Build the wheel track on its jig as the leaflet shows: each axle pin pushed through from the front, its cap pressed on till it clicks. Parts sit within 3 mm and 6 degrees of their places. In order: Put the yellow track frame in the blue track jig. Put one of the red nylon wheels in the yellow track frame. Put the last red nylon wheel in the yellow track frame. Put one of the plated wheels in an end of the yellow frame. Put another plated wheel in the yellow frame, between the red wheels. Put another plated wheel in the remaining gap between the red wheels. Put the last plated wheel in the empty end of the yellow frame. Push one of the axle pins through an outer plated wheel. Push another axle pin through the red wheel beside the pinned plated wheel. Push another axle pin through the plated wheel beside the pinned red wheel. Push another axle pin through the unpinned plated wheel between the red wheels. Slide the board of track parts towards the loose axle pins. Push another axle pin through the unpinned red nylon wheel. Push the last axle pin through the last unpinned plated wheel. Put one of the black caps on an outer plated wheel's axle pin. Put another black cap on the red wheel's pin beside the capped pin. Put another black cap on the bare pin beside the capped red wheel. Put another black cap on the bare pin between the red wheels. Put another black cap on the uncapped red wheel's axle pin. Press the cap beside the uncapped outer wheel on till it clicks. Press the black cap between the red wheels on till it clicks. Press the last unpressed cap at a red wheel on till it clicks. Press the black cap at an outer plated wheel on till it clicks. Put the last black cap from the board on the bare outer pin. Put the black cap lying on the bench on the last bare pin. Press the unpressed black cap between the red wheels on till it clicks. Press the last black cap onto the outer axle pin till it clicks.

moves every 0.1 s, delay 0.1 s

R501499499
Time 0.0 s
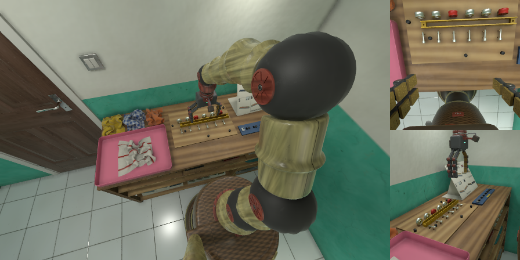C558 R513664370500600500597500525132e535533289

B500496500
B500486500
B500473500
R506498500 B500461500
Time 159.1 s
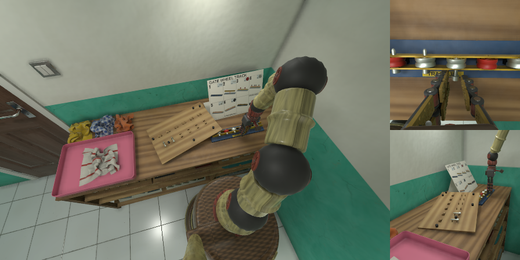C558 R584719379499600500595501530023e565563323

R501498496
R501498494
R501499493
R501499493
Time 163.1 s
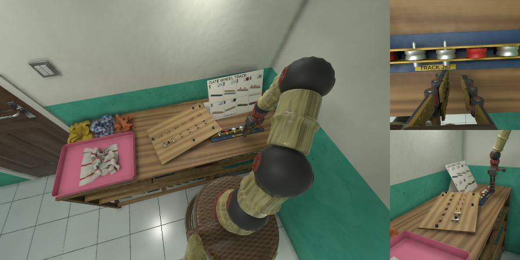C558 R588715375500600500597500525023e566559319

R489463496500499500513
R480465497
R469471498499499500515
R458481500500498500500
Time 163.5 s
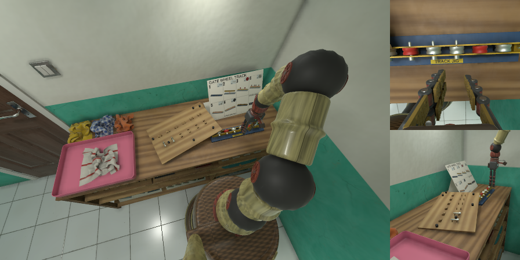C558 R580701375500600500597500526039e559550311

R450490501500497500518
R447494501500496500500
R447494502500496500516
R448495501500497500500
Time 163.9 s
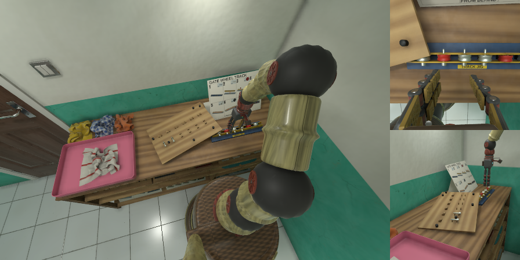C558 R558698376502600501595498531060e549547309

R448495501500497500518
R447494502500497500500
R447494502500497501515
R447495502500496501500
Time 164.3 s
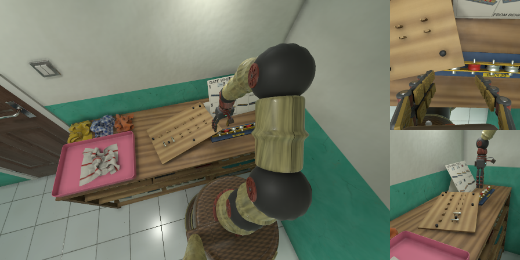C558 R536696377503600501594497535081e539546308

R448496503500496500512
R449499507501496500500
R450503512500496500505
R451506515500496499500
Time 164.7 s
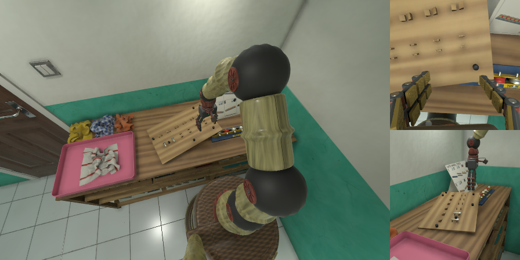C558 R514696380505600501591495540096e529549311

R452507517500496499505
R452507516500496499500
R453506516501496499505
R452506516501496498500
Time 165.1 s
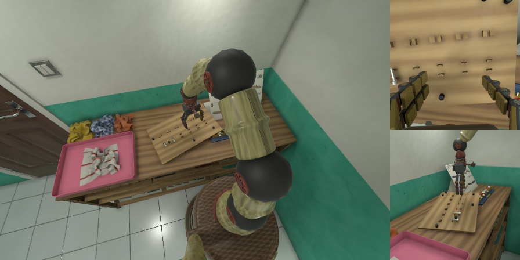C558 R493699387508600501589492546104e517555317

R453507516500496498505
R460510514500497499500
R469513511501498500500
R483518506501498500500
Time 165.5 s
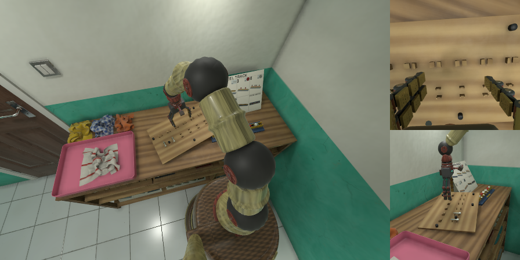C558 R476704393512599502586489549109e506564324

R494522503
R501523501
R503521501
R504518500
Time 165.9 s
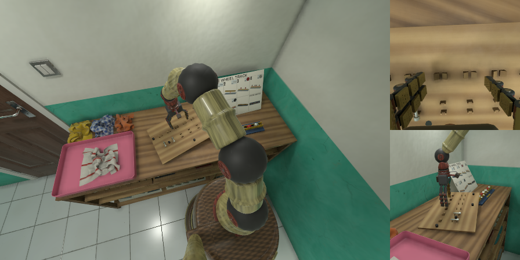C558 R474714395512599502586489550109e503571328

R503514499
R502509499
R502504500
hold
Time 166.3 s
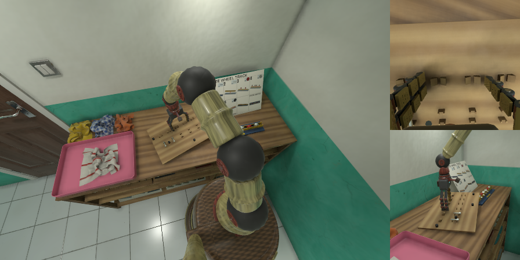C558 R475719395512599502586489550109e503573330

hold
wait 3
R502498500
hold
R502498499
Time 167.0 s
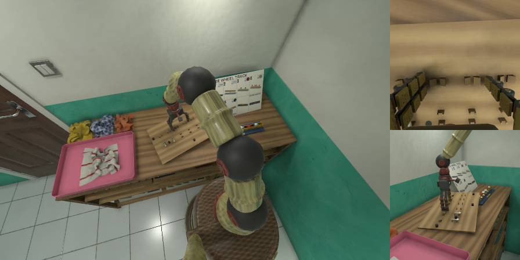C558 R475719395511599502586489550109e503573330

hold
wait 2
R501499499500500500471
hold
hold
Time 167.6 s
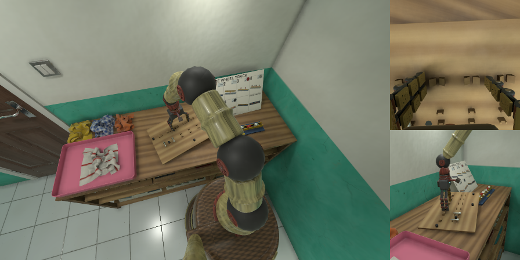C558 R475719395511599502586489550109e503574330

hold
hold
hold
hold
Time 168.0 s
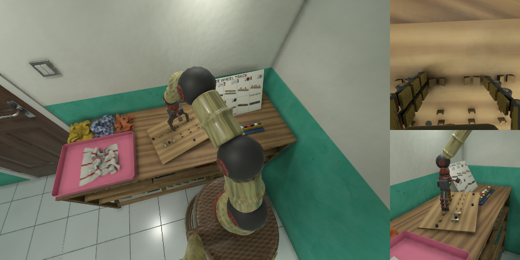C558 R475719395511599502586489550097e503573330

hold
hold
hold
hold
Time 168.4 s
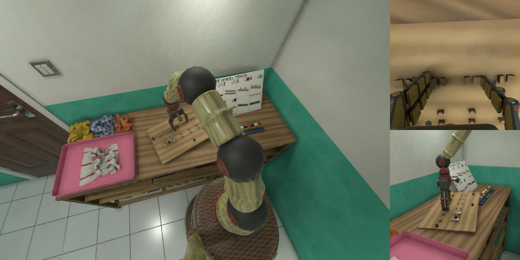C558 R475719395511599502586489550092e503573330

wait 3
R501498499
hold
R501497499
R500496499
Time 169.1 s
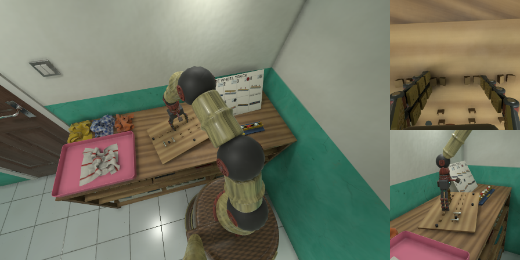C558 R475719395511599502586489550092e503573330

R500494499
R499493499
R499493499
R499493499
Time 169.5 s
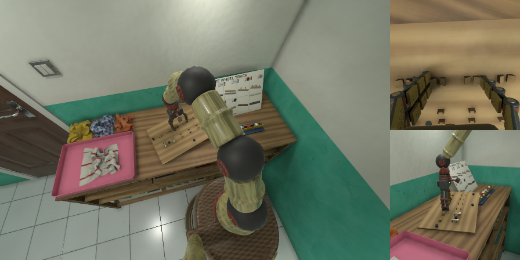C558 R474718394512599503586488550092e503573329

hold
R500494499
hold
hold
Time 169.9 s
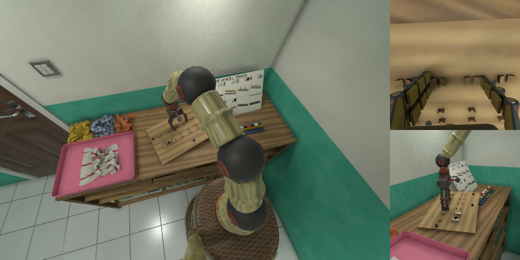C558 R474718394512599503586488550092e503572328

R501494499499500501500
hold
hold
R501496499
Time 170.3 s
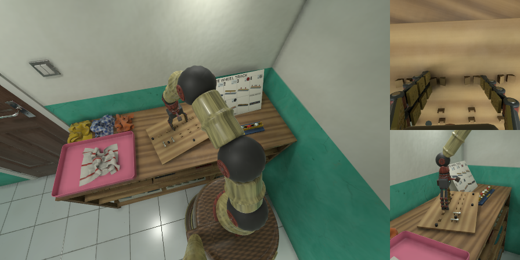C558 R474717394511599503586489550092e503572328

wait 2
R500496499
R500496500499500500500
R499495500
R498495500500500499500
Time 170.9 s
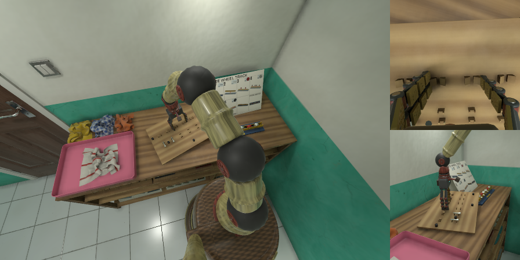C558 R474717394512599503586488550092e502572328

R497495500500501499500
R497495500500502499500
R496495501501503499500
R494496502501504499500
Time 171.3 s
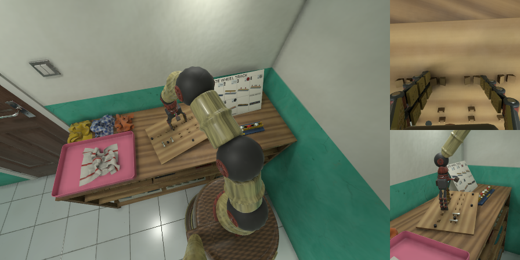C558 R472717395513599503586487549092e501573328

R493496502501505499500
R493497502501505499500
R493497502501504499500
R494496502501504499500
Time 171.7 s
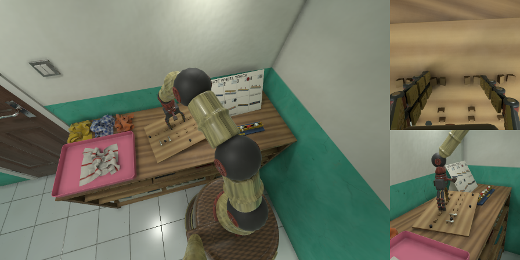C558 R469717396513599502589487544092e499575329

R494496502501504499500
R493497502501504499500
R493496503502505499500
R493496503502505499500
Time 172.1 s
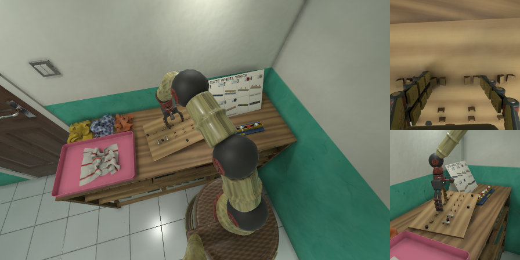C558 R465717397513599501591487539092e497577330

R494496502502505498500
R494496502502504498500
R493496503502504499500
R493496502502504499500
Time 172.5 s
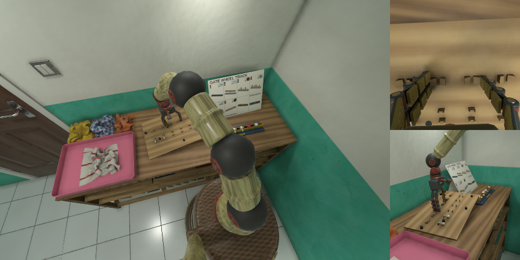C558 R462717398514599502593486533092e496578331

R494496502501504499500
R494497502501504499500
R494497502501504499500
R495497502501504500500
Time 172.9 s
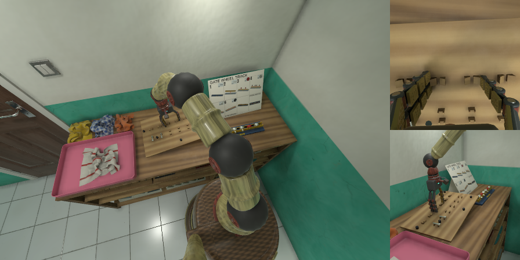C558 R459717399514599501595486529092e494580331

R496498502501503501500
R498500500501502501500
R499501500500502501500
R500502500500502502500
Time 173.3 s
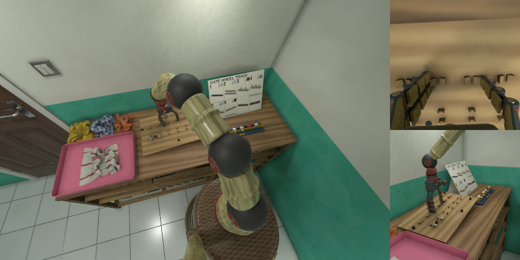C558 R457719400511599501596489526092e494581332

R501503500500501502500
R502503499500501502500
R501502499500501502500
R501501499500501501500
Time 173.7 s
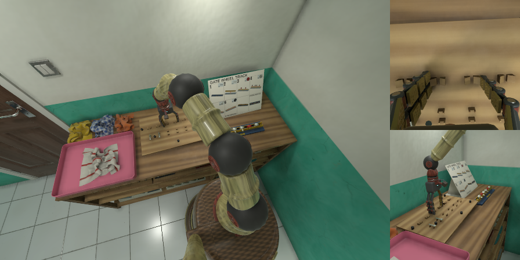C558 R457722400506600500597494525092e496582333

R501501499500500501500
R501501499500500501500
R501500498500500501500
R501499498
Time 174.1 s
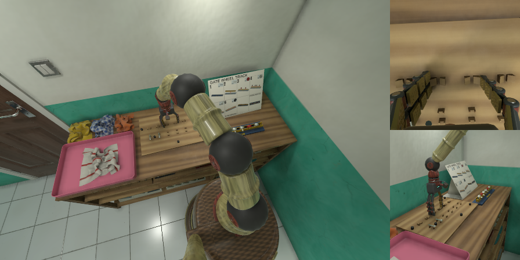C558 R457724400502600499597498525092e497583334

R501499499
R501499499500500499500
hold
R502496499501500499500
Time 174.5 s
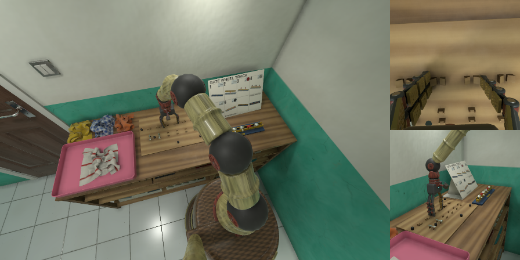C558 R457725400501600498597500525092e497583335

hold
hold
hold
R501497500
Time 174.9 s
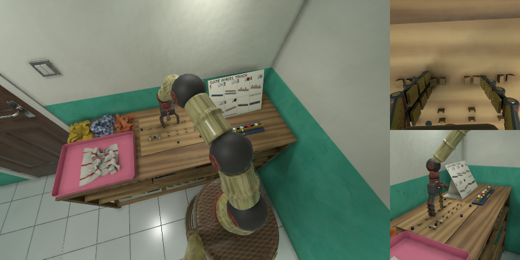C558 R457725400500600498597500525092e497583335

hold
R501497500501500499500
R501498499
R501498499
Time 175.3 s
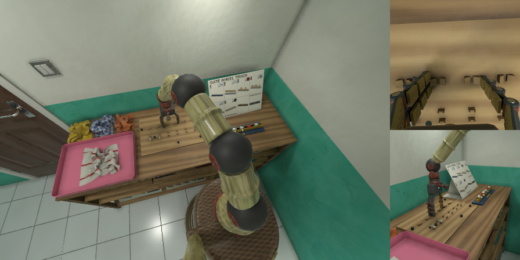C558 R457725400500600498597500525092e497584335

R501498499501500499500
hold
R501497499502500500500
hold
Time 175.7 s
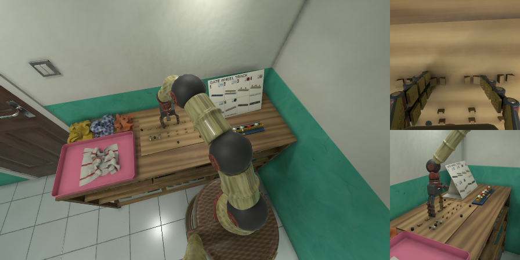C558 R457726400500600499597500525092e497584334

R501498499
hold
hold
R501496499501500499500
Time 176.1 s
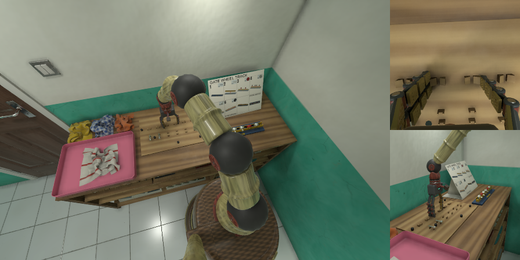C558 R456726401500600500597500525092e496584335

hold
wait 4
R502497500
R502497500500500500500
R501500500499500501514
